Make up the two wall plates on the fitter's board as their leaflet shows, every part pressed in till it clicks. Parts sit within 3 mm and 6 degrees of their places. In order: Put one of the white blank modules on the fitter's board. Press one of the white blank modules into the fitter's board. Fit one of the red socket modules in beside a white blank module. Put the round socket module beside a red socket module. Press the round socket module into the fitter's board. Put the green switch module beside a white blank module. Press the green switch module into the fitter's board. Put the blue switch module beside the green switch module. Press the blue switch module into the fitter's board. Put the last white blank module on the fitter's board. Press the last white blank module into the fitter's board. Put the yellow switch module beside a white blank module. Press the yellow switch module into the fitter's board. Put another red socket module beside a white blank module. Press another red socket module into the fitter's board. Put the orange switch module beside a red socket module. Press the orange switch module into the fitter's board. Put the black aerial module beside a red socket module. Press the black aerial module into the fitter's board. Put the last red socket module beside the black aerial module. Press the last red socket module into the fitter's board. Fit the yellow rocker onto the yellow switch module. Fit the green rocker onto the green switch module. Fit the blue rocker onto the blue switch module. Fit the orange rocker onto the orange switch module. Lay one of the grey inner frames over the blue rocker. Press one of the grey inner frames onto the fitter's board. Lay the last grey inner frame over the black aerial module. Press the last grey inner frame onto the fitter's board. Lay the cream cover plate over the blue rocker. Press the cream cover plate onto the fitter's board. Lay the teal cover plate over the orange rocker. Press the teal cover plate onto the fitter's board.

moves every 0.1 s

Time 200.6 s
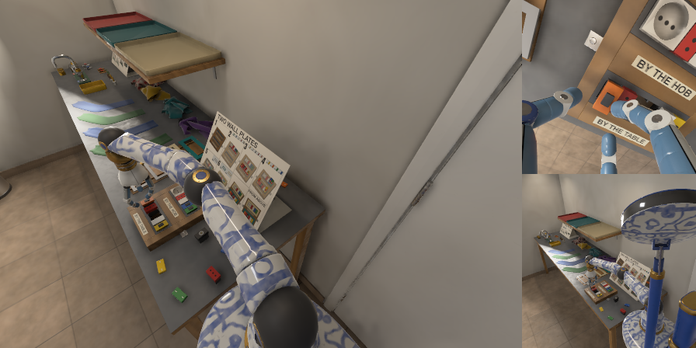C545 R394664384500600500562500422045t500459647i508507647m465520647e465608345 E461545

R500499501500518500500
R500500501500518500500
R500500501500518500500
R499500501500517500500
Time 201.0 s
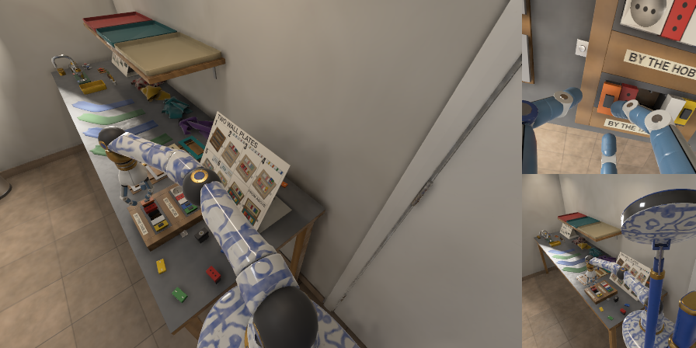C545 R393664384500600500538500408045t500459647i508507647m465520647e464608344 E461545

R499500500500517500500e496504499
R500499500500518500500
R501500501500517499500
R500500501500515499500
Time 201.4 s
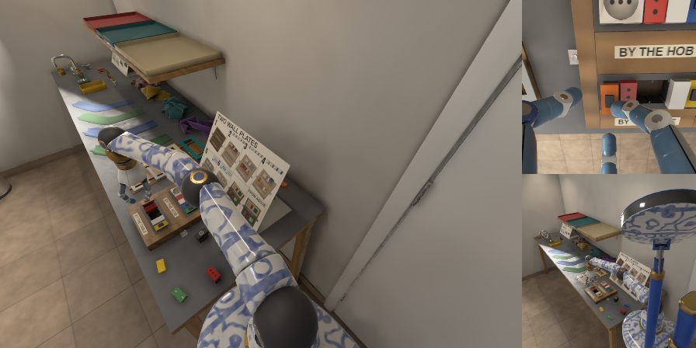C545 R393664385500600500512500401045t500459647i508507647m465520647e463609343 E461545

R499500501500512500500
R500499501500508500500
hold
R500500499
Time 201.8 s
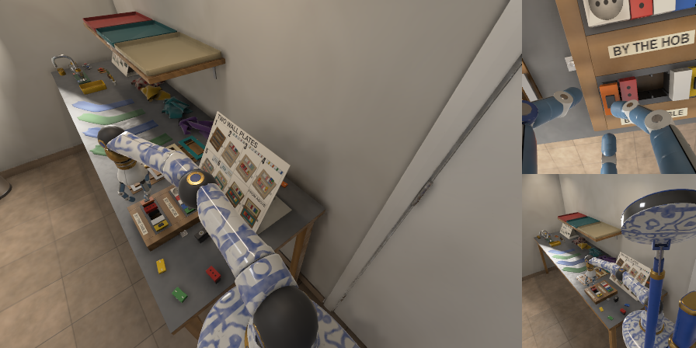C545 R393664385501600500500500400045t500459647i508507647m465520647e462608343 E461545

R500500499500500500500
R500500500
hold
hold
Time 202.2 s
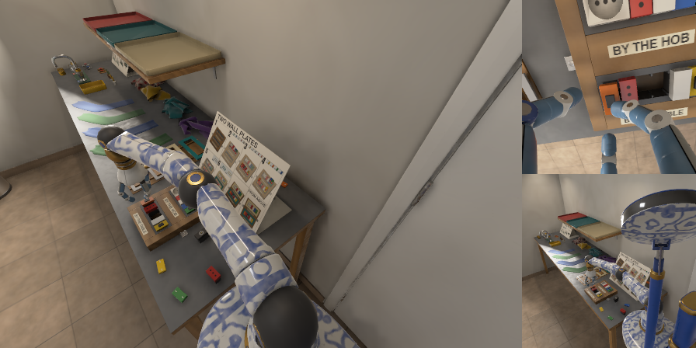C545 R393664385501600500500500400045t500459647i508507647m465520647e462608343 E461545

hold
Re501493499
Re501488498
R500498500e500487497
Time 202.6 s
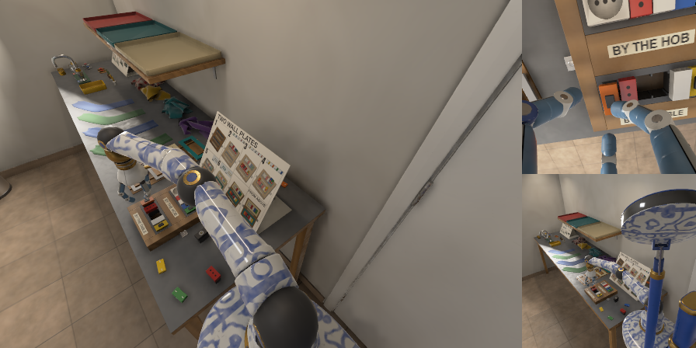C545 R393664385501600500500500400045t500459647i508507647m465520647e462606342 E461545

Re499487496
R500499500e498487495
R500499500500500501500e497486496
Re497487495
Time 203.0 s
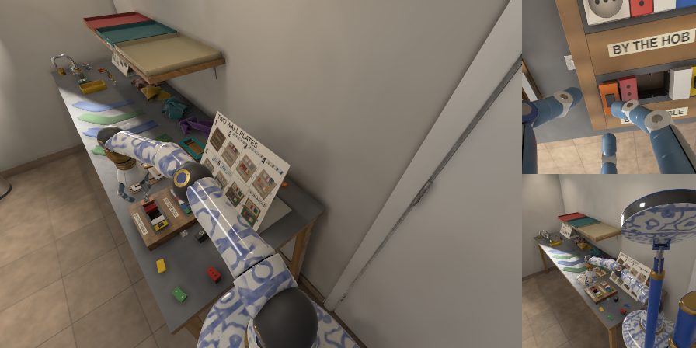C545 R393664385500600500500500400045t500459647i508507647m465520647e461600340 E461545

R500498500e495489494
Re494490493
R499499500e493492492
Re493493491
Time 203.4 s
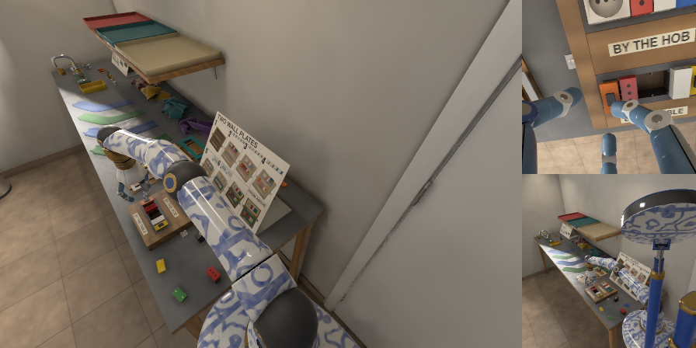C545 R393664385500600500499500400045t500459647i508507647m465520647e459596337 E461545

hold
hold
hold
Rt500488500i500499500m509495500
Rt500478500m507496503
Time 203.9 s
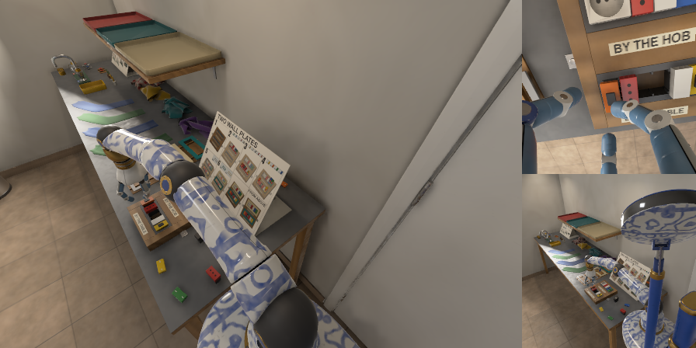C545 R393664385500600500499500400045t500457647i508507647m466520647e458595336 E461545

Rt500480500i501498499m507496502
Rm507496502
Rm509495501
Rm510494500
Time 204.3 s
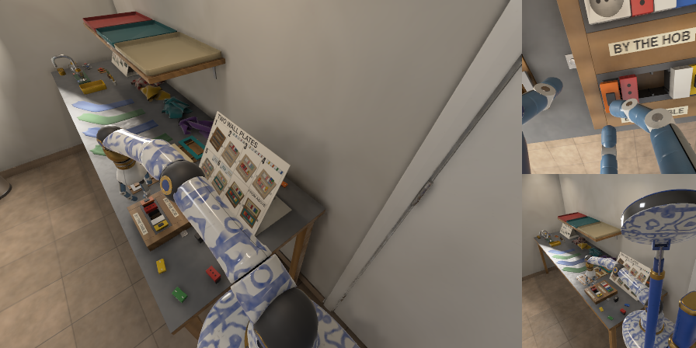C545 R393664385500600500499500400051t500437647i508505646m475514650e458595336 E461545

Rm511493498
Rm512493497
Rm510494497
hold
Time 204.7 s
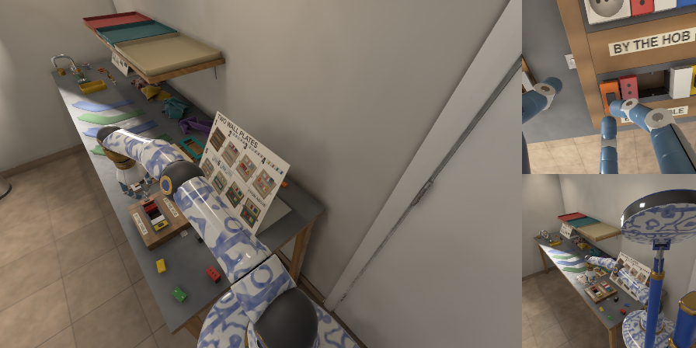C545 R393664385500600500499500400041t500437647i509505646m488506648e458595336 E461545

hold
R502505501
R503511501
R503511501
